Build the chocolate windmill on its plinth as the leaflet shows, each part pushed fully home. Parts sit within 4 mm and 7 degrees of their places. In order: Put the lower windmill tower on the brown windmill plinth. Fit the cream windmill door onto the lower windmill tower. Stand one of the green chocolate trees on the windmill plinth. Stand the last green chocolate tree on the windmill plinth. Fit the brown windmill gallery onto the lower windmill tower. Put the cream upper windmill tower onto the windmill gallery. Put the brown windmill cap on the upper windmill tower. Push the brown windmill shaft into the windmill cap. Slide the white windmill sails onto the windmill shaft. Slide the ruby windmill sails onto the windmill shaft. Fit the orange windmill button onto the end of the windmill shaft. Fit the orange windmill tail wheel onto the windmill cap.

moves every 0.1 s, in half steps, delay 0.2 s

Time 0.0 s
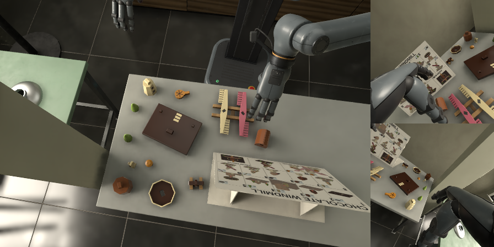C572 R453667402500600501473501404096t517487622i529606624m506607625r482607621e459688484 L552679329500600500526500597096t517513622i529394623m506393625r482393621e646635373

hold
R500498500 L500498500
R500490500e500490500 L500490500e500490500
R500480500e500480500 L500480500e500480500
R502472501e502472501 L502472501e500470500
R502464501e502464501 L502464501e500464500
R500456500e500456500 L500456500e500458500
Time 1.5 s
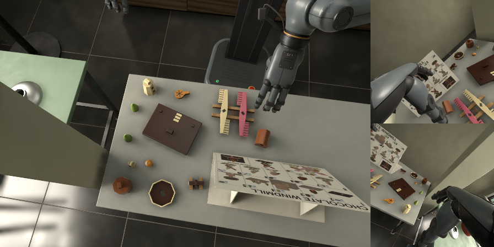C572 R453643402500600501473501404096t517487622i529606624m506607625r482607621e459664483 L552655329500600500526500597096t517513622i529394623m506393625r482393621e646613374

R500462500e502462501 L500462500e500460500
R500460500e502460501 L502460501e500458500
R500456500e500456500 L502458501e500456500
R502456501e500456500 L500456500e500458500
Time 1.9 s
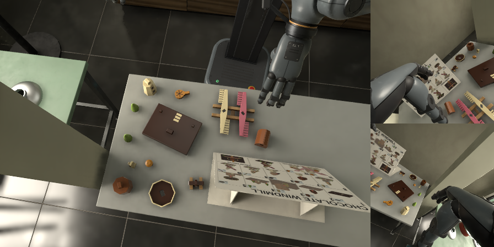C572 R453635402500600501473501404096t517487622i529606624m506607625r482607621e459655483 L552646329500600500526500597096t517513622i529394623m506393625r482393621e646603374

R502456501e500456500 L500456500e500458500
R500458500e500458500 L500458500e500458500
R500458500e500458500 L500458500e500458500
R500456500e500458500 L500456500e500458500
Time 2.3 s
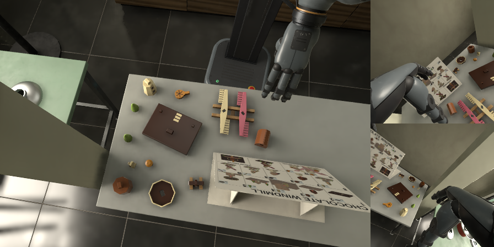C572 R453625402500600501473501404096t517487622i529606624m506607625r482607621e459646483 L552636329500600500526500597096t517513622i529394623m506393625r482393621e646594374

R500456500e500456500 L500456500e500456500
R500458500e500458500 L502458501e500456500
R500458500e500460500 L502458501e500458500
R500458500e500458500 L500458500e500458500
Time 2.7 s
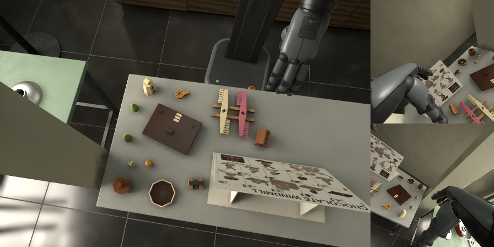C572 R453616402500600501473501404096t517487622i529606624m506607625r482607621e459636483 L552627329500600500526500597096t517513622i529394623m506393625r482393621e646585374

R502460501e501460503 L500460500e500458500
R502464501e502462504 L500464500e500460500
R500472500e504468505 L500472500e501466498
R500482500e503480502 L499482502e500476500
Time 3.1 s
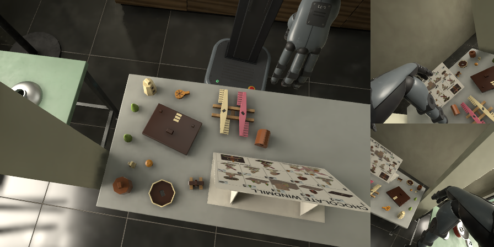C572 R453607402500600501473501404096t517487622i529606624m506607625r482607621e459628483 L552618329500600500526500597096t517513622i529394623m506393625r482393621e646576374

R500492500e502492501
L500498500
hold
hold
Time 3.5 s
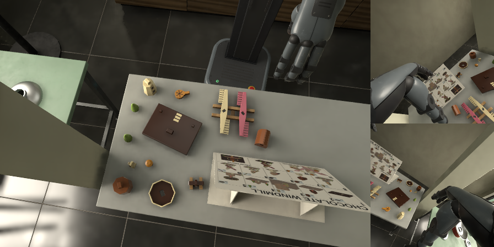C572 R453605402500600501473501404096t517487622i529606624m506607625r482607621e459625484 L551616329500600500526500597096t517513622i529394623m506393625r482393621e646572373

hold
hold
B504500500
B512500500
B523500500
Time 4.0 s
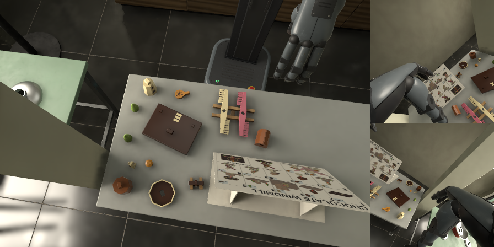C572 R453604402500600501473501404096t517487622i529606624m506607625r482607621e459625483 L551616329500600500526500597096t517513622i529394623m506393625r482393621e646572373

B533500500
L497506486 B542500500
B549500500
B555500500
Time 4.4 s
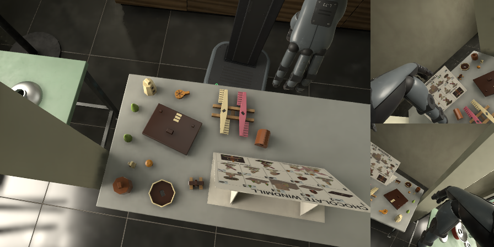C572 R449604389500600501473501404096t517487622i529606624m506607625r482607621e456625470 L548615316500600499526501597096t517513622i529394623m506393625r482393621e642572360

B559500500
B562500501
B563500501
B561500500
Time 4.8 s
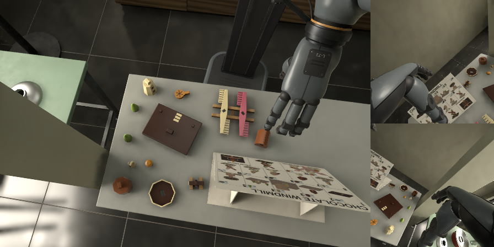C572 R443604367500600501473501404096t517487622i529606624m506607625r482607621e449625445 L542616294500600500526500597096t517513622i529394623m506393625r482393621e635572335

B558500500
B554500500
B547500500
B539500500
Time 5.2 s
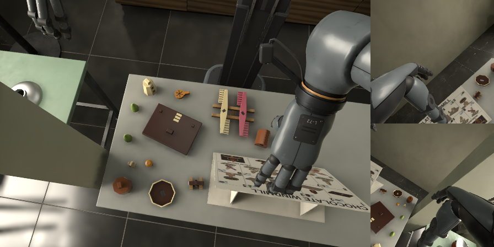C572 R435605338500600502473502404096t517487622i529606624m506607625r482607621e442625421 L534616265500600500526500597096t517513622i529394623m506393625r482393621e629572311

B531500500
B522500500
B511500500
hold
